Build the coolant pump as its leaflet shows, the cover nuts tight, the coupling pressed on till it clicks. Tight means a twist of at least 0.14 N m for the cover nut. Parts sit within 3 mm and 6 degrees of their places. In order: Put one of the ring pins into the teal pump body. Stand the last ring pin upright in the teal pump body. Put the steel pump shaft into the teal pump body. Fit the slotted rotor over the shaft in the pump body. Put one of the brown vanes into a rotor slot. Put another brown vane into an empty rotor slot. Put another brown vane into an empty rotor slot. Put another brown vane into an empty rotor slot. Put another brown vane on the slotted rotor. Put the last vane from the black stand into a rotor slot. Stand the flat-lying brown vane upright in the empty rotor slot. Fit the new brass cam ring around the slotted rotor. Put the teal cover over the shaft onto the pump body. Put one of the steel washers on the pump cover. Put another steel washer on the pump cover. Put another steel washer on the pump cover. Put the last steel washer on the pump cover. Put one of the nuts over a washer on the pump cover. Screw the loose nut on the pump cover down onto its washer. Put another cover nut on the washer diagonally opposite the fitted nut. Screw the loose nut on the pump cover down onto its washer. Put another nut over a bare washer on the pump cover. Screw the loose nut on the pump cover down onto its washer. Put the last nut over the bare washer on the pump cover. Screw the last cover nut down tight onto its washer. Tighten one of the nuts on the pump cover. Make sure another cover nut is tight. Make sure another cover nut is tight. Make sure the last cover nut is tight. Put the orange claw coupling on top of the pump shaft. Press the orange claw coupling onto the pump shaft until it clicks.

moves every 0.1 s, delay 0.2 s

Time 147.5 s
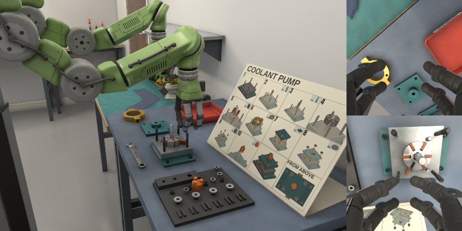C523 R511596462501600501480500598017t518483647i518516647m482516647r482484646e441550431 L486579548500600500594500467055t519535646i518464646m482465647r482535646e416539522

R499505500500525500500
R499514499500515500500
R499522499
R499517499
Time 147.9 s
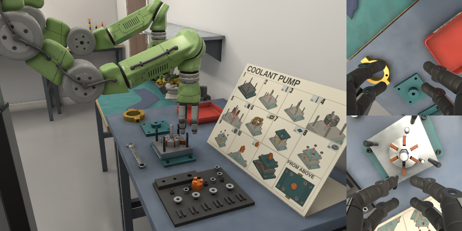C523 R511600462501600500517500599017t518483647i518516647m482516647r482484646e441551431 L486579548500600500594500467055t519535646i518464646m482465647r482535646e416539522

hold
hold
hold
hold
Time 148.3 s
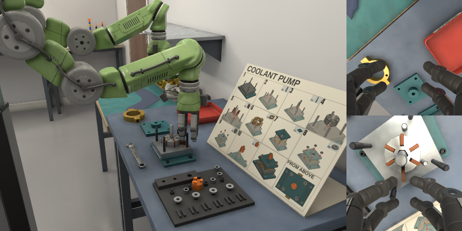C523 R511604462500600500518500598017t518483647i518516647m482516647r482484646e441552431 L486579548500600500594500467055t519535646i518464646m482465647r482535646e416539522

hold
R499499499
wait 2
R500503499
R500506499
R500508499
R500507499
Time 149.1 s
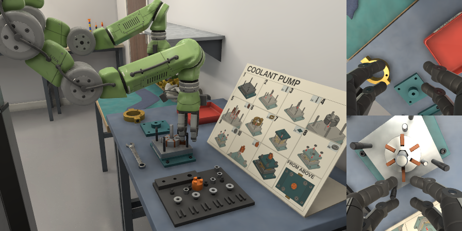C523 R511605462501600500517500598017t518483647i518516647m482516647r482484646e441552431 L486579548500600500594500467055t519535646i518464646m482465647r482535646e416539522

R500506499
R500504499
R499502499
R499501499
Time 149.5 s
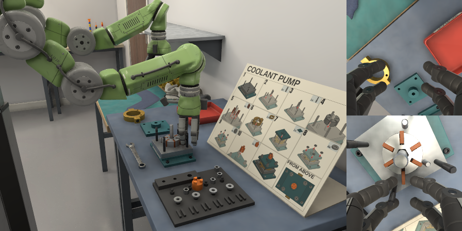C523 R512608461500600500517500598017t518483647i518516647m482516647r482484646e441553431 L486579548500600500594500467055t519535646i518464646m482465647r482535646e416539522

hold
hold
hold
Rt500505500i500494500m500495500r500504500
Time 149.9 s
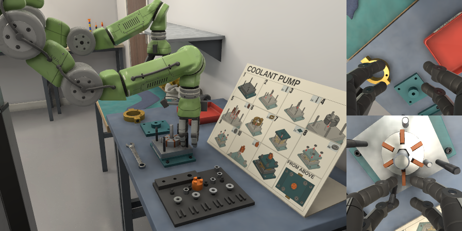C523 R512609461501600500517500598017t518483647i518516647m482516647r482484646e441553431 L486579548500600500594500467055t519535646i518464646m482465647r482535646e416539522

hold
Rt500505500i500494500m500495500r500505500
Rt500505500i500494500m500495500r500505500
Rt500505500i500494500m500495500r500505500
Rt500505500i500494500m500495500r500505500
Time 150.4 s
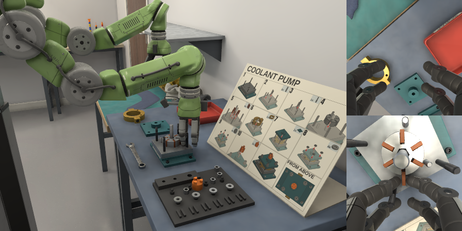C523 R512609461501600500517500598005t518489647i518510647m482511647r482488646e441553431 L486579548500600500594500467055t519535646i518464646m482465647r482535646e416539522

Rt500500499i500499499m500495500r500505500
Rt500502499i500496499m500498500r500502500
Rt500506498i500491496m500495498r500504498
Rt500510496i500487494m500490495r500509495
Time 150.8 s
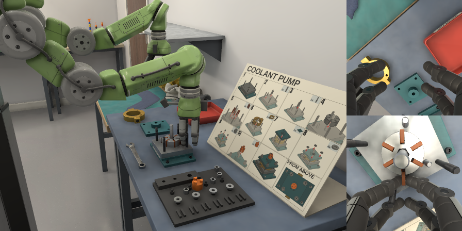C523 R512609461501600500517500598003t518490647i518509648m482507647r482493647e441553431 L486579548500600500594500467055t519535646i518464646m482465647r482535646e416539522

Ri500487494
hold
Rt500508497m500492496
hold
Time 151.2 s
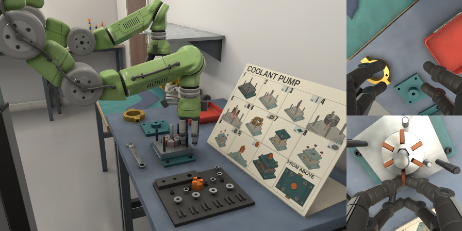C523 R512609461501600500517500598000t518492647i518508647m482506646r482494646e441553431 L486579548500600500594500467055t519535646i518464646m482465647r482535646e416539522

hold
hold
R497496500499500492500
R495492500497500484500
R493490500497500480500
